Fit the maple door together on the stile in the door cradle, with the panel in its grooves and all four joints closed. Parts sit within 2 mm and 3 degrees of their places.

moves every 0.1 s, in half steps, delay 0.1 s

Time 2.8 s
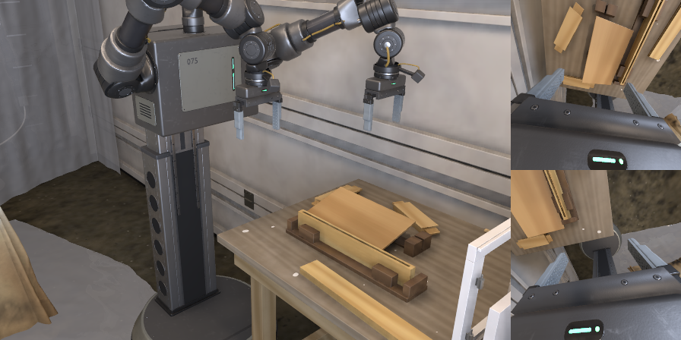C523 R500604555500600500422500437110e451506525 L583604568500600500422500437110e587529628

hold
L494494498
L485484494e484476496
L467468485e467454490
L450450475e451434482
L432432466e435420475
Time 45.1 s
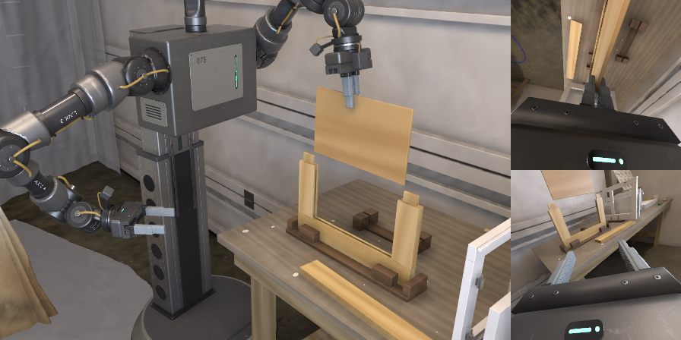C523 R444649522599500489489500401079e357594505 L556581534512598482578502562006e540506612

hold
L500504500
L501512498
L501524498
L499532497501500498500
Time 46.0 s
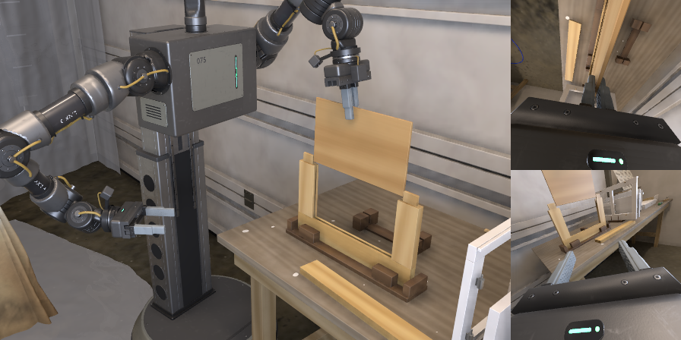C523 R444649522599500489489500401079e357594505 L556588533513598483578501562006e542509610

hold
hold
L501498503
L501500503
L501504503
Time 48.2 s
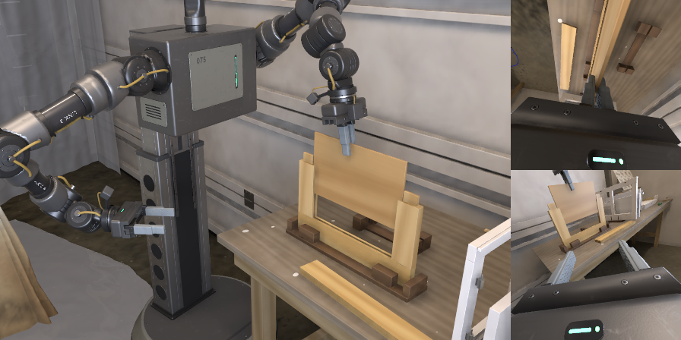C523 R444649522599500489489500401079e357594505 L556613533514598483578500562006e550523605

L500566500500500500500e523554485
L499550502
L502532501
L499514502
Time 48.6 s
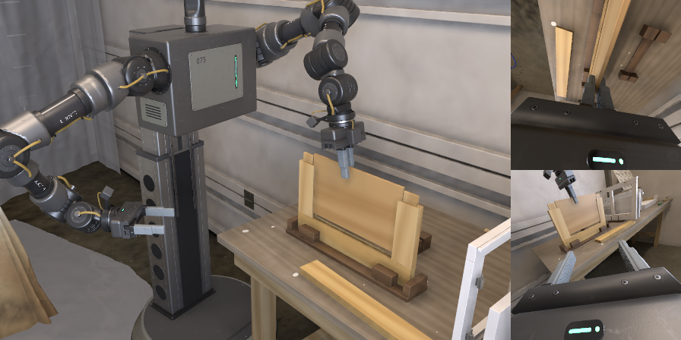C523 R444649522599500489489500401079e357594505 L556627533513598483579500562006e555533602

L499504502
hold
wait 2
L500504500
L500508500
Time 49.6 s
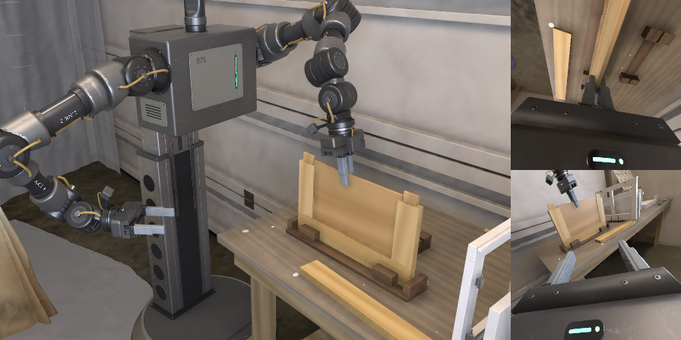C523 R444649522599500489489500401079e357594505 L556631534513598483579500562006e555536601

L500506500
hold
hold
L500500500
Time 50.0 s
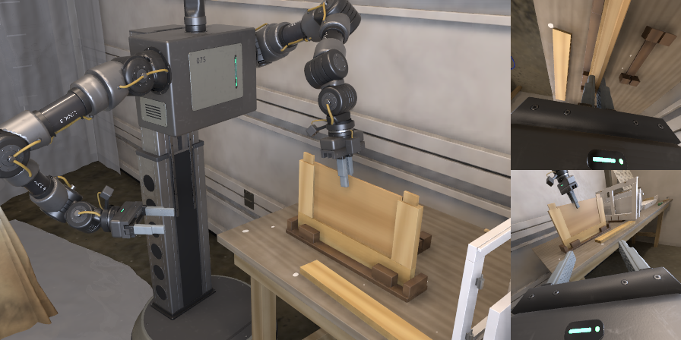C523 R444649522599500489489500401079e357594505 L555632534513598483579500562006e555536601

hold
hold
hold
L500498500
hold
hold
hold
L500500500500500500524
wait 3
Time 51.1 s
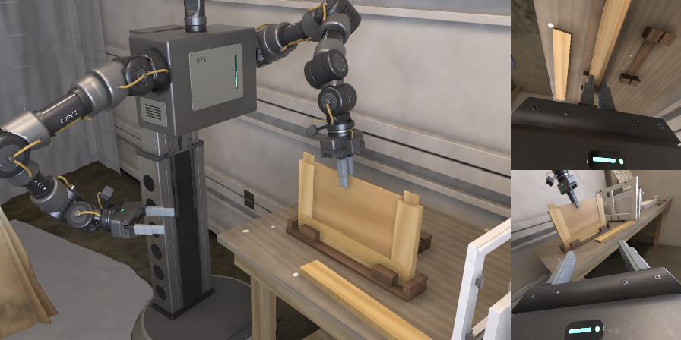C523 R444649522599500489489500401079e357594505 L555632533513598483579500562008e555536601

hold
hold
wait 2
R513504494492500503504 L499496502
R528510487483502511500 L499488504
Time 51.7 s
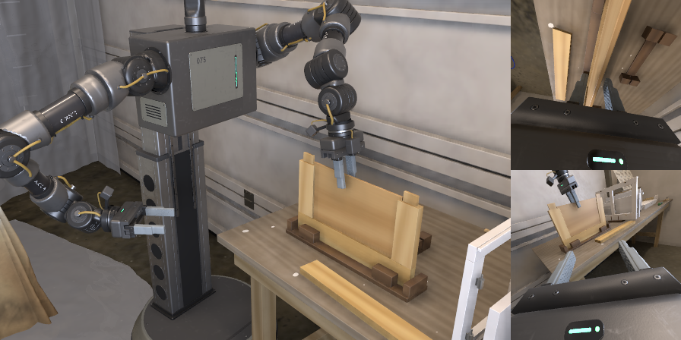C523 R444649522599500489489500401079e357594505 L555632533513598483579500562030e555536601

R553520477469504520500 L498472506
R573526470455504528500 L495460507500500500520
R598534462443502538500 L495452509
R609538455434500544500 L493452508
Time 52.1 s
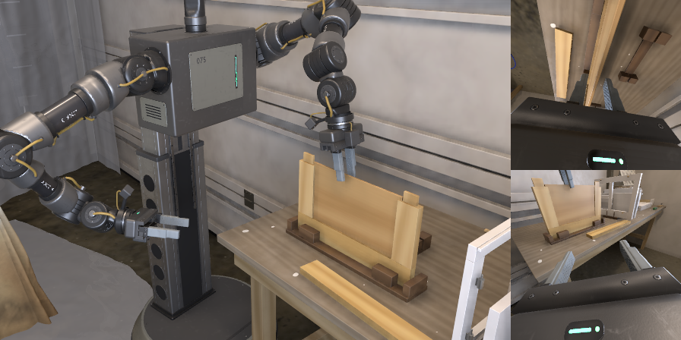C523 R455653517598511486489475404083e359595504 L555626534513598483579500562030e555533602

R616538452430498549500 L495462507
R616538452432494551500 L498474506
R616534454435490553500e577530465
R613532455437486553500
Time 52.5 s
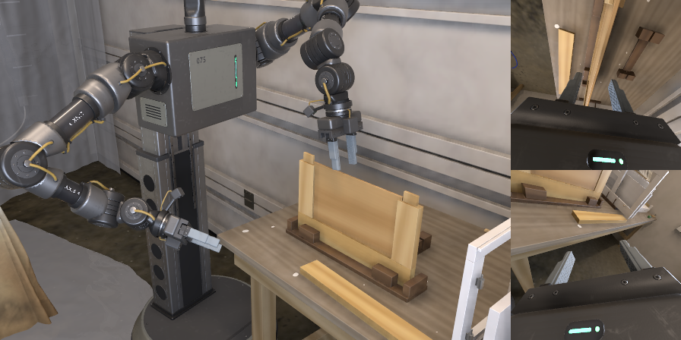C523 R475660509593531478503437422083e368601499 L554620536513598483579500562050e554528605

R614530458438480556500 L500500500
R610526458440478557500
R610520458444474558500
R608520462446470559500e650478458
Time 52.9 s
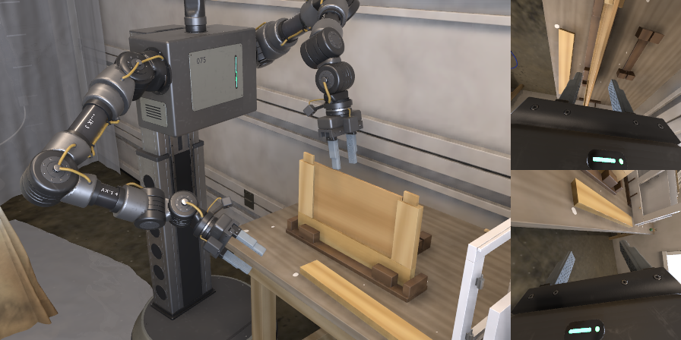C523 R500666499579554471542418462083e388606492 L554619536513598483579500562050e554528605

R610516463450466560500
R608514464453464561500
R603510464458462561500
R602506468461460562500
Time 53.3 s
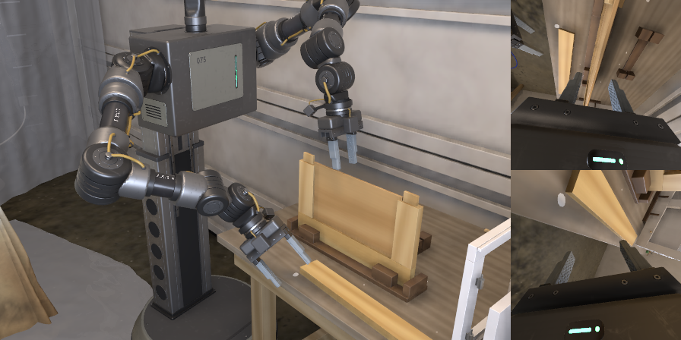C523 R522669491561571465576435502083e419601485 L554619536513598483579500562050e554528605

R600504472465456564500
R600500473470454563500
R593506475476458559500
R580512475481464551500
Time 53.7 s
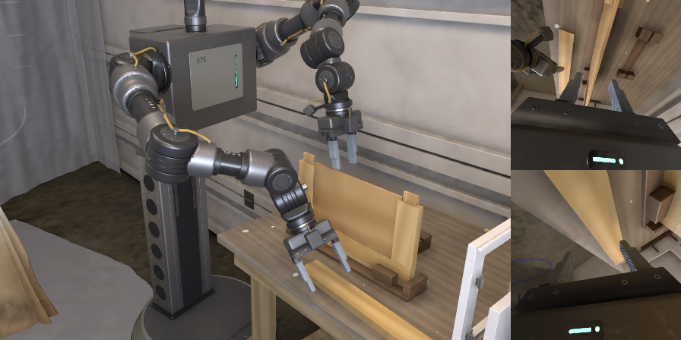C523 R540670486543582463589469535083e454592491 L554619536513598483579500562050e554527605

R559520480486472537500
R541524481491480524500
R524526488
R510524491
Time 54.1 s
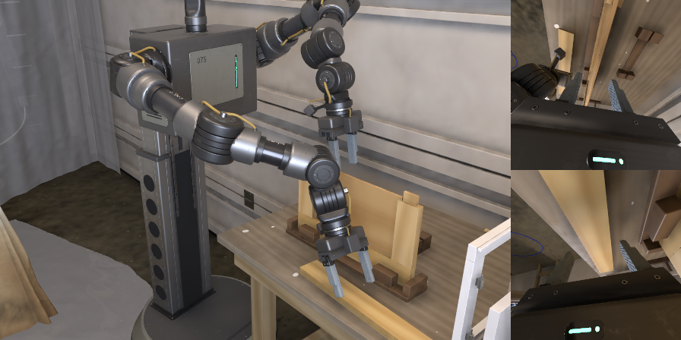C523 R554673481527588460583500555083e477588505 L554619536513598483579500562050e554528605

hold
R501506498500500500500
hold
hold
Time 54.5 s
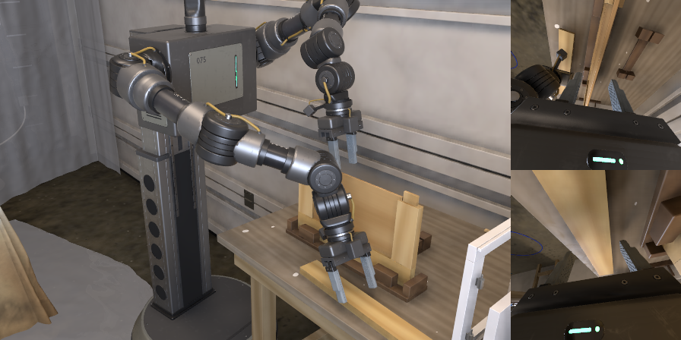C523 R555675480526588460583500556083e480590507 L554619536513598483579500562050e554528605

hold
R502512494
R505522491
R508528490
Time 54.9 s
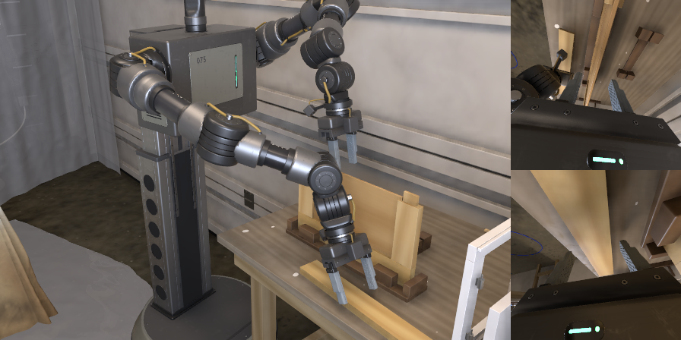C523 R555676479526588460583500556083e480590508 L554619536513598483579500562050e554528605

R510524491500500500460
R507516494500500500460
R503508497500500500460
R500502500500500500460
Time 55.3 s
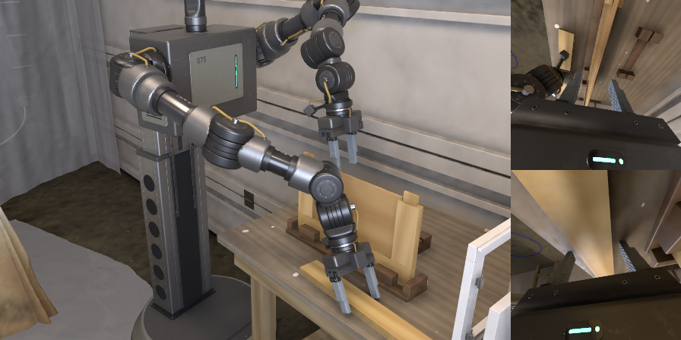C523 R557681478526588461583500556081e483593512 L554619536513598483579500562050e554528605

R500500500500500500469
hold
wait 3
R500490500 L497496497497502501500
R500476500 L494490493494504500500
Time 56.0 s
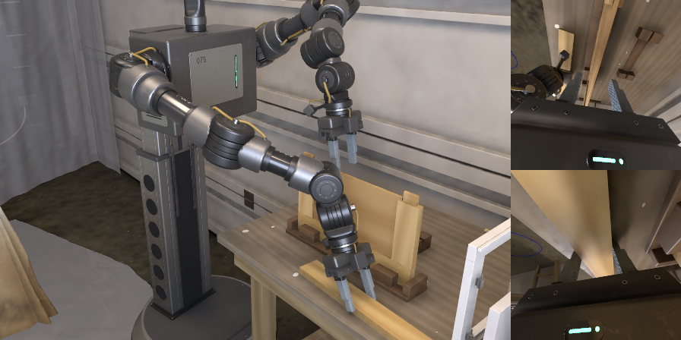C523 R557681478526588461583500556055e483594512 L554619536513598483579500562050e554528605

R499454497501504496500 L489482489490506498500
R498436499505508491500 L484476485486508497500
R493418502515516484500 L480468480482510496500
R489410502524524477500e449452442 L477464476481512495500
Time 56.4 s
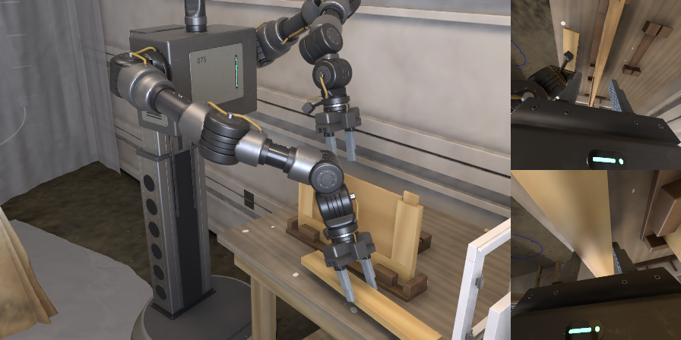C523 R557672478528588462585496553055e481589508 L552616533513596476581503558050e555526606

R484406503534536468500e432460436 L476462474479512494500
R482404504541546460500e418472435 L478464474478512492500
R480406507548550458500 L478464474478512492500
R480408507552550460500 L476462474479512492500
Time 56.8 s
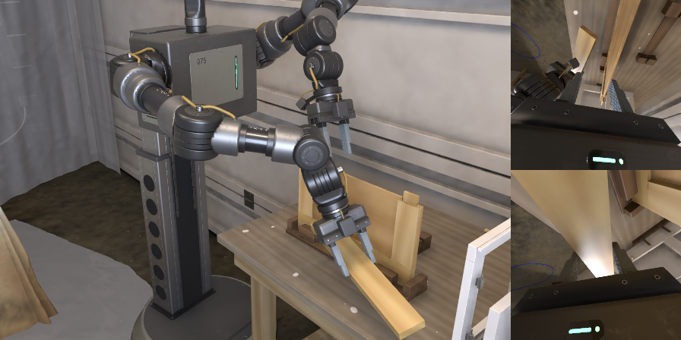C523 R554654478540588474591467525055e468582496 L547609528516591461586507551050e555522609

R479408509556550464500 L476462474479512494500e496478511
R479410509560548467500 L477462476477512493500e496478511
R478410509561546469500 L477460476478512492500e496482509
R477412510564546473500 L477462476478510492500e497488507
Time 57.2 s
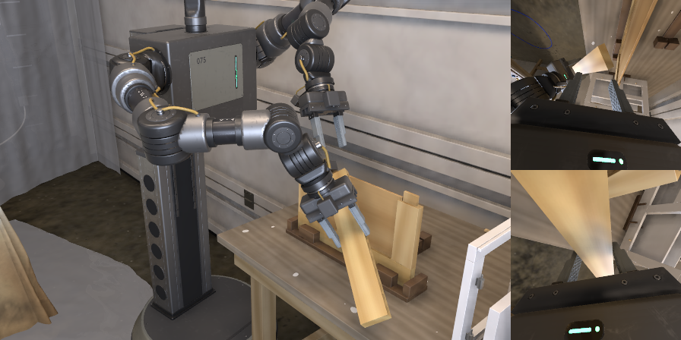C523 R549637480554584491581445478055e453581488 L543601523516583447590510542050e554518611

R477410510567546476500 L478462474478510492500
R476412512568544479500 L478462474478510490500
R475412514569540481500 L477460476480510490500
R474412514571538486500 L475460476480510490500
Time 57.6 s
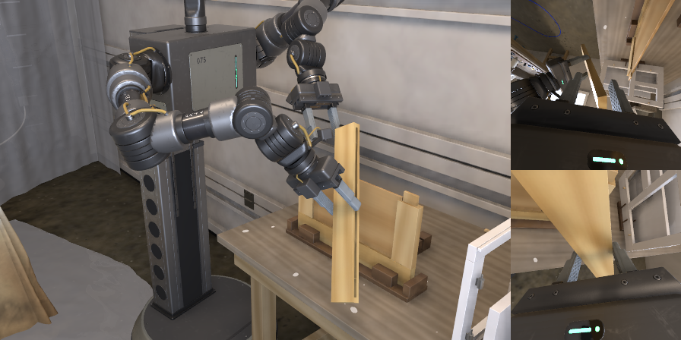C523 R545622481565576506561452437055e441581484 L539595518517575436593509535050e553516613

R474412514574536490500 L475460476478510490500
R472412513576534492500 L475462476478510490500
R471414515577532495500 L477462476478510490500
R471412515580528498500 L477460476478510490500
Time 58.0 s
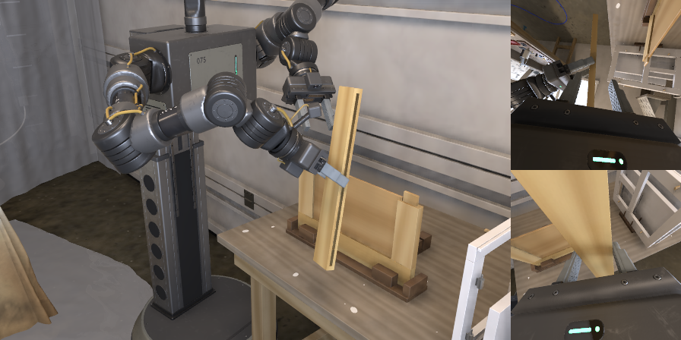C523 R539603484575562524536493407055e434582482 L534586513517562424596507527050e552514613

R470414517581524501500e468492494 L478460479477508487500
R471416515578522504500e468490494 L478462479478508490500
R471422515571518505500e474496496 L480466480480508490500
R476434512562514506500 L481470482484506492500
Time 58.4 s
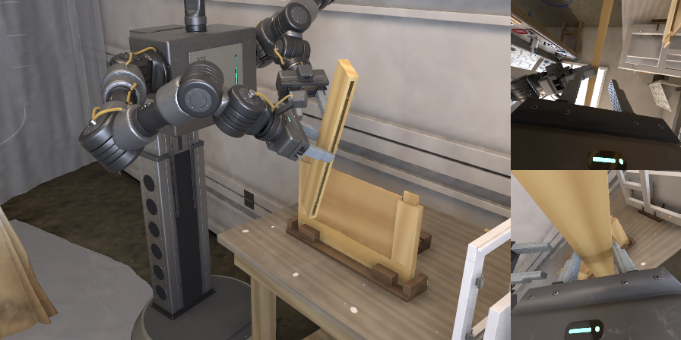C523 R534588487579547539521538410055e427581481 L530579509517551415598503521050e550513612

R483452511545508504500 L488476487488504493500
R489468507531506503500 L490484492491502495500
R494484504
R497492503
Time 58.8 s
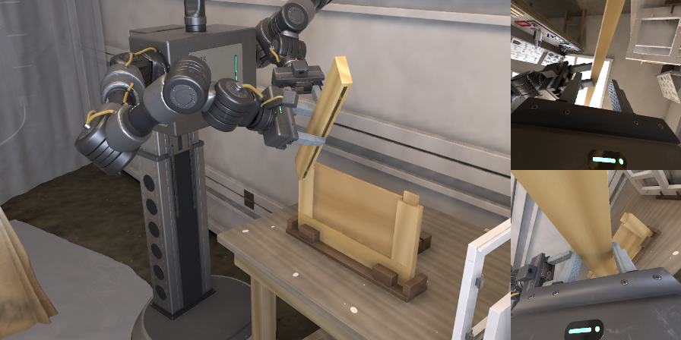C523 R530578489581535547513567427055e425582481 L527575506516542411598500518050e549513612

hold
R500498500501500498500
hold
hold
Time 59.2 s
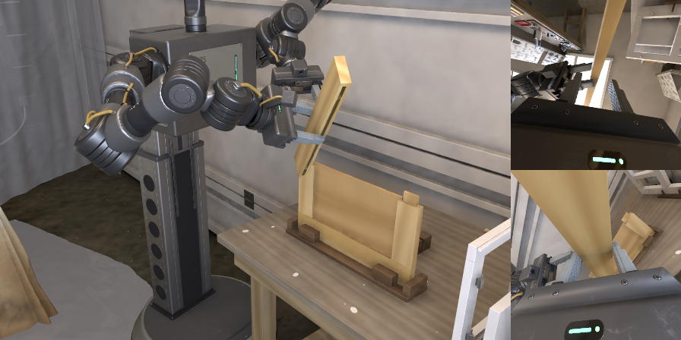C523 R530578489581535547513568428055e425582481 L527574506516541410598500518050e549513611

R499498502500500500500 L500502494
L502506484
L506514468498502499500
L508520456e493528474
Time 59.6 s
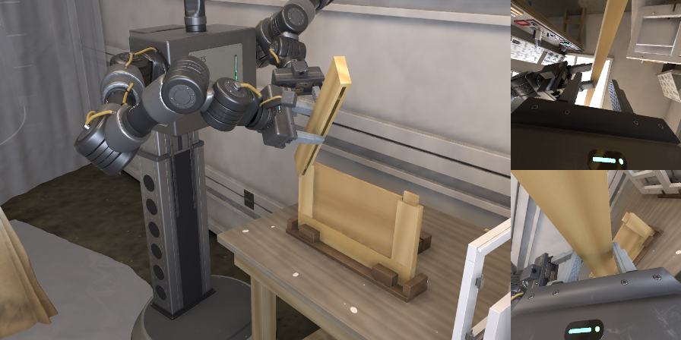C523 R530578489581535547513568428055e425582481 L527575504516541410598500518050e548514610

L510524450
L507522453
L505516465
L504510478500500500460
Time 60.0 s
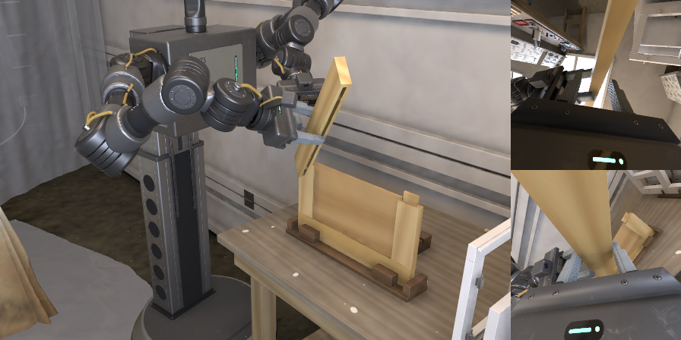C523 R530578489581535547513568428055e425583481 L529579495516541410599500517050e547520605

L502504488499500502460
L501502496499500502460
hold
L500500500498500499464
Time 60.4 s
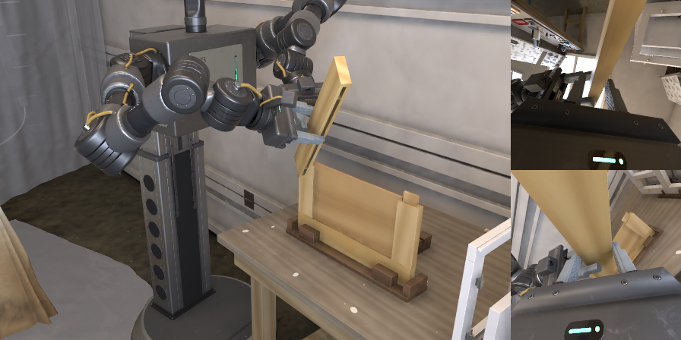C523 R530578489581535547513568428055e425583481 L529581491515541410599501517036e547522603

L500498500
hold
L499498502
L499498502500500500500
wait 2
R500500500500500500528
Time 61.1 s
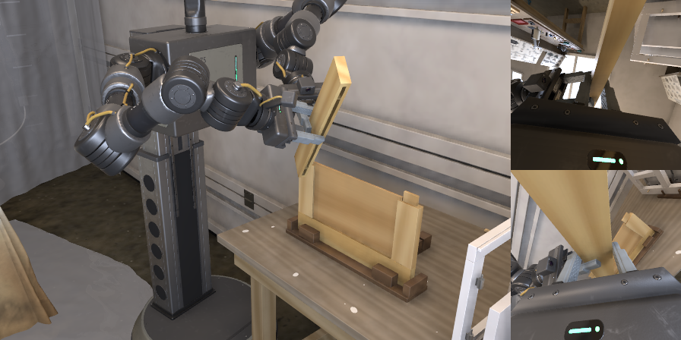C523 R530578489581535547513568428055e425583481 L529581491516541410599500517019e547522603

hold
hold
hold
hold
hold
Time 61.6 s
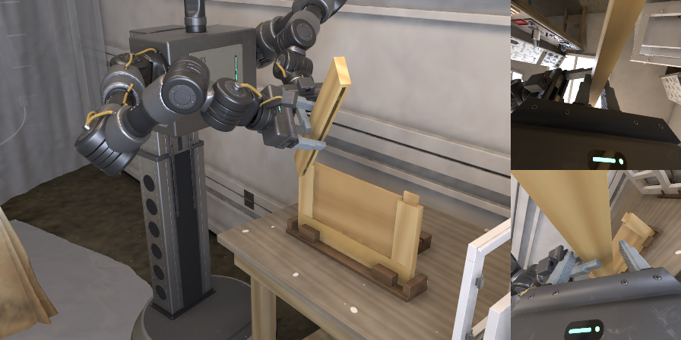C523 R530578489581535547513568428081e425582481 L529581491515541410599500517019e547522603

R493496497
R482490491
R460482481e460474493
R441476469e445466494
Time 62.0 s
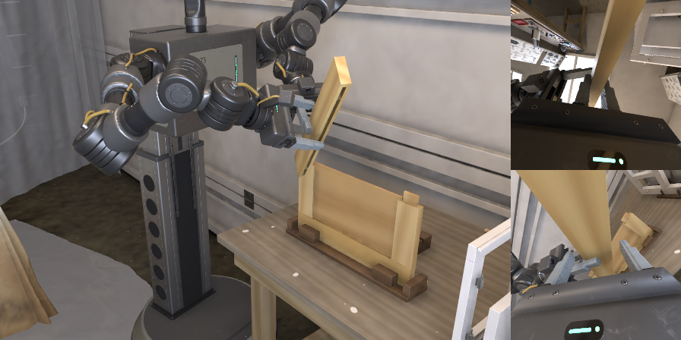C523 R528577487581535547513568428083e424582481 L529581491515541410599500517019e547522603

R436472465e444464496 L503502508504498501500
R447478471e456470496 L511510517509496504500
R468484484e470478499 L527520536518490509500
R488492493e485486499 L543532557530484516500
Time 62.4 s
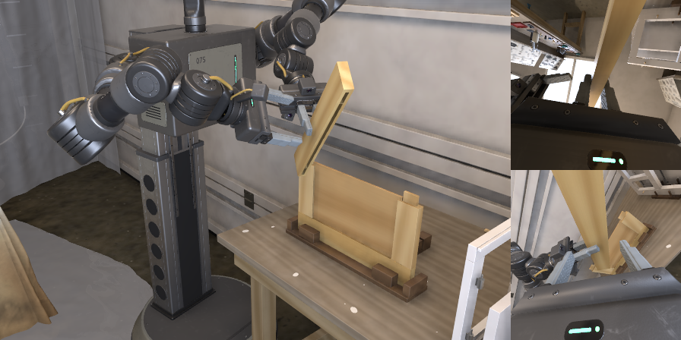C523 R517572481581535547513568428083e414576480 L530582493516545412598501519019e547522603

L555548581543478523500
L566556597552472526500
L572562609557468526500e519488524
L573562613559464524500e511492517
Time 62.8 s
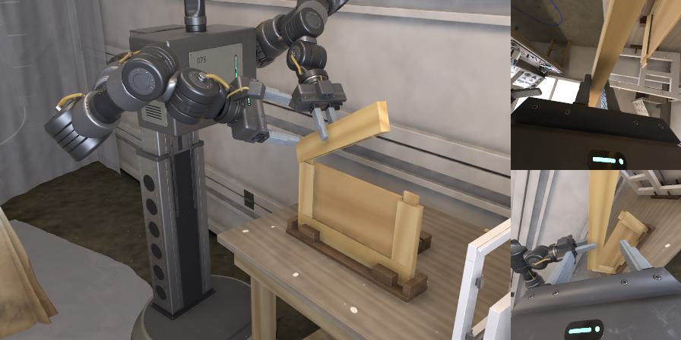C523 R516572481581535547513568428083e412574480 L540591507519567429594507532019e551520608

L566560604554464520500
L556556590547468516500
L541552567535476509500
L527544542522486504500
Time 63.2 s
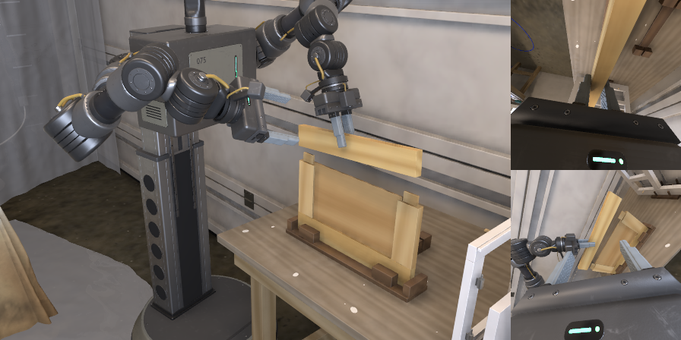C523 R516572481581535547513568428083e412574480 L553603527520591463583505556019e554520609

L513534522511492500500
L505522510
L500512504
hold
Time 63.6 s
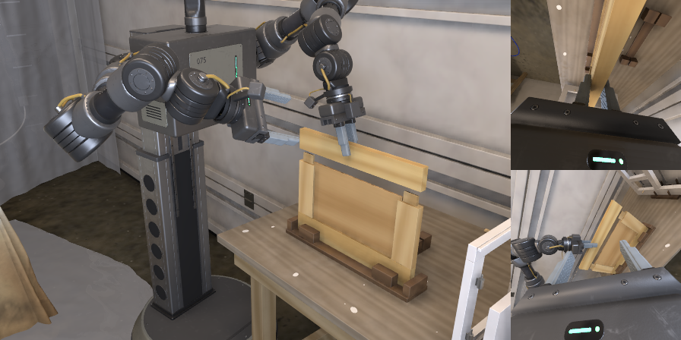C523 R516572481581535547513568428083e412574480 L556610532521594474579500562019e554523608

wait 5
L499496502
hold
hold
hold
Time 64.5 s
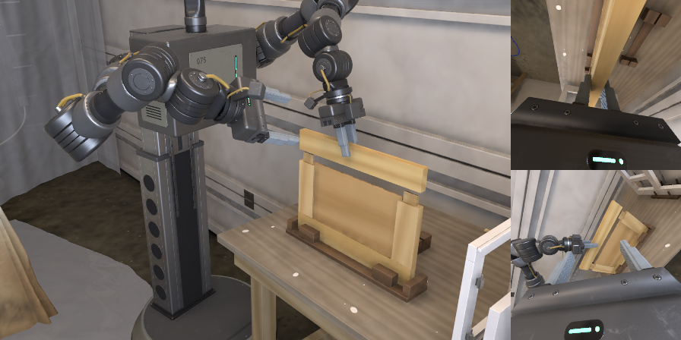C523 R516572481581535547513568428083e412574480 L556611533521594474579500562019e555524608

L500500500
L500502500
L500506500499500502500
L500506500501500503500
hold
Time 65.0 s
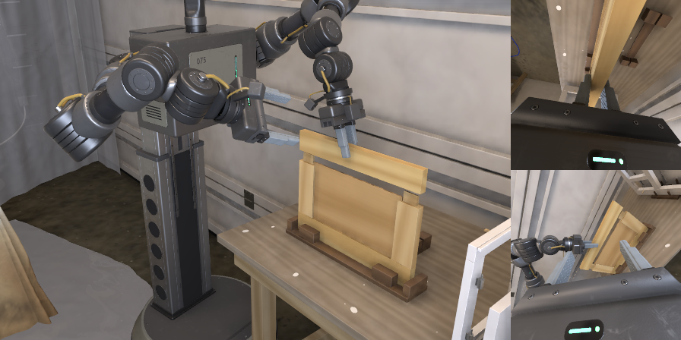C523 R516572481581535547513568428083e412574480 L556612532520594474579500562019e555524607

hold
L499498502
hold
hold
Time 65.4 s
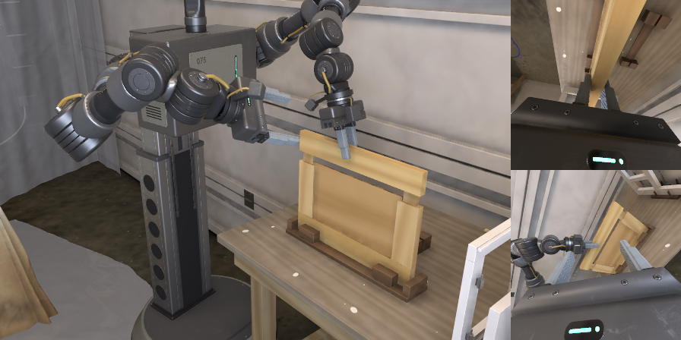C523 R516572481581535547513568428083e412574480 L556612532520595475579500562019e555525607

L500500500
L500504500
L500508500
L500510500
L499510502
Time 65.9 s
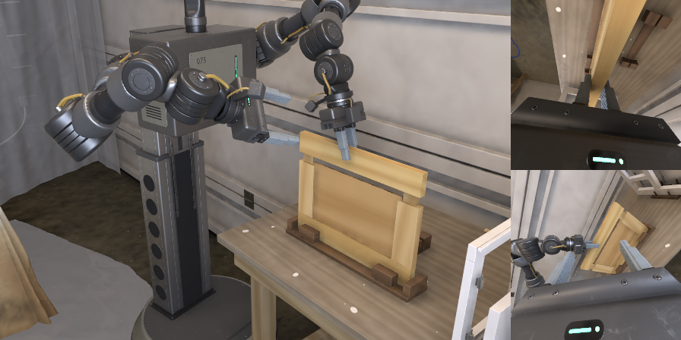C523 R516572481581535547513568428083e412574480 L556613532520595475579500562019e555525607

L499510502500500500500
L499508502
L500510500
L500510500
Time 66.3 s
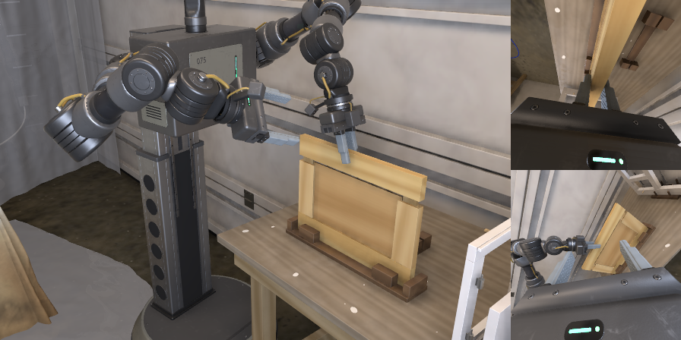C523 R516572481581535547513568428083e412574480 L556616532519595475579500562019e556527606

L500510500
L499508502
L499508502
L499508502
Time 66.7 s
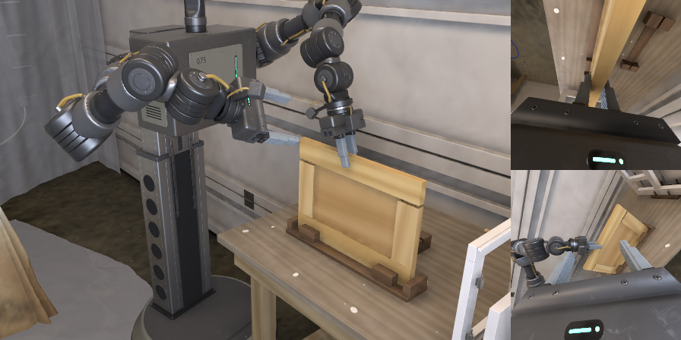C523 R516572481581535547513568428083e412574480 L556618532519595475579500562019e556528606

L500508500
L500508500
hold
hold
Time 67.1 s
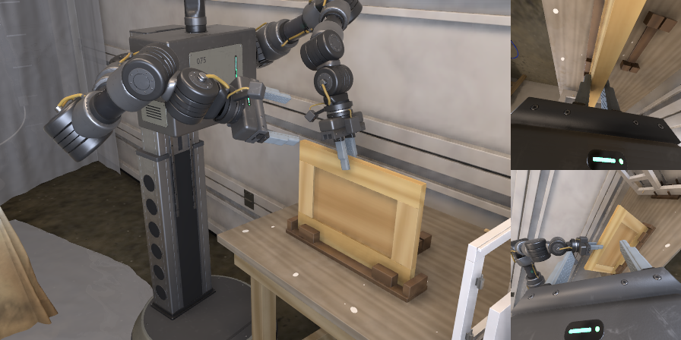C523 R516572481581535547513568428083e412574480 L556619532519595475579500562019e556529605

hold
L500500500
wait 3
L500500500500500500524
hold
hold
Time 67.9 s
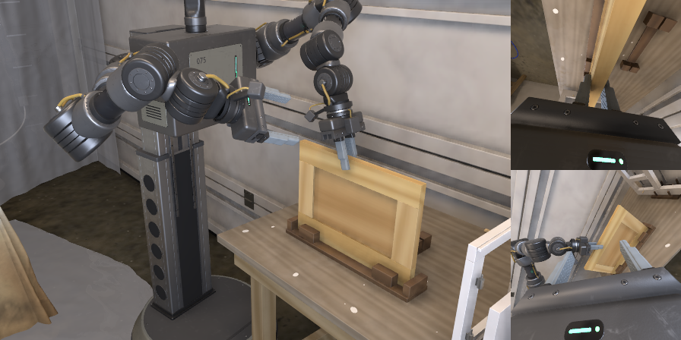C523 R516572481581535547513568428083e412574480 L556619532520595475579500562020e556529605

hold
hold
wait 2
L499492504
L495482507
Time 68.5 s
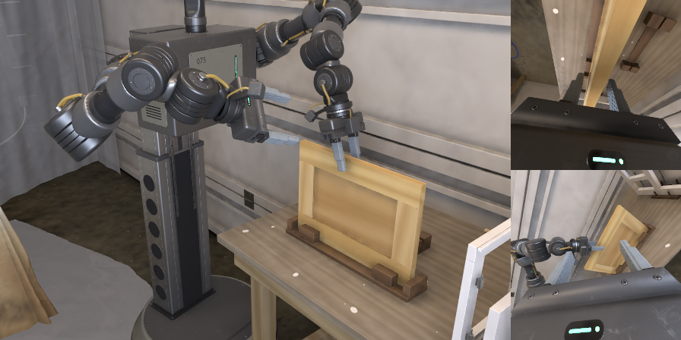C523 R516572481581535547513568428083e412574480 L556620532520595475579500562043e556529605

L491462512
L489444517
L488426519
L487418517
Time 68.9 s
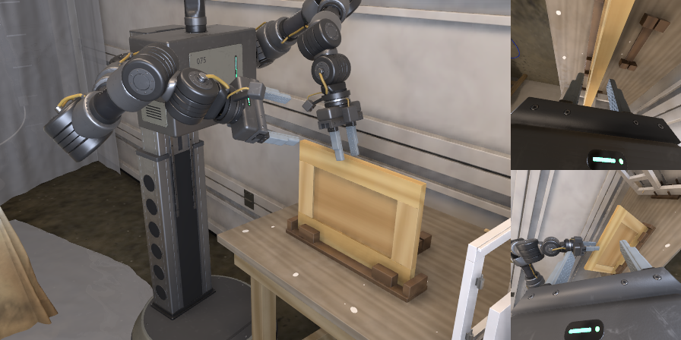C523 R516572481581535547513568428083e412574480 L555611535520595475579500562043e556525608

L487414517
L488414515
L491430512
L493450508
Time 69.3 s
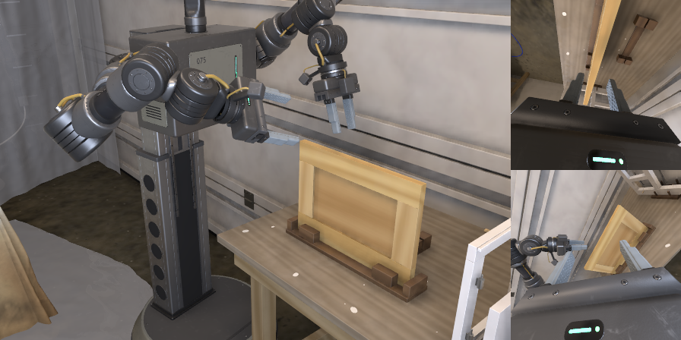C523 R516572481581535547513568428083e412574480 L553597537520595475579500562043e553515614

L497474503
hold
hold
hold
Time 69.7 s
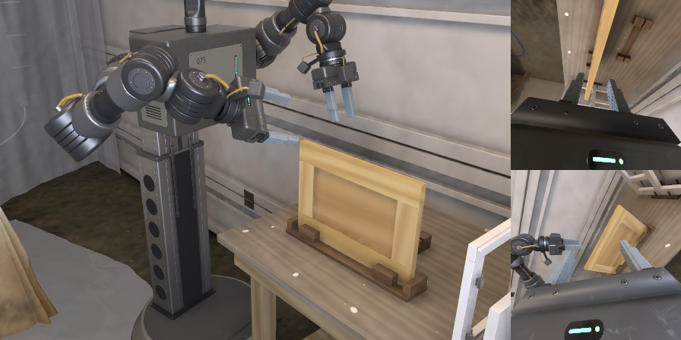C523 R516572481581535547513568428083e412574480 L552590538519595475579500562043e551511615

hold
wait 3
L502502501
hold
hold
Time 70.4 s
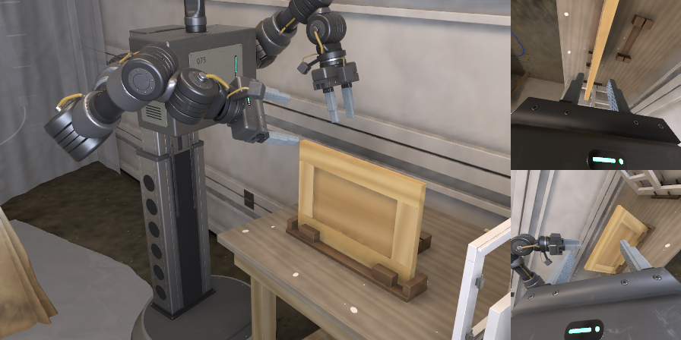C523 R516572481581535547513568428083e412574480 L552590538520595475579500562043e551511615

hold
hold
hold
hold
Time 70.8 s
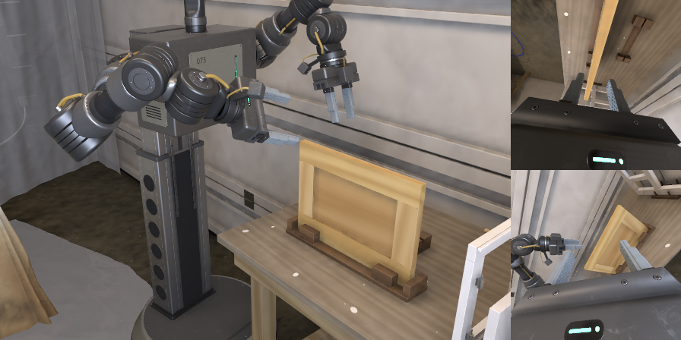C523 R516572481581535547513568428083e412574480 L552590538520595475579500562043e552512615

hold
hold
hold
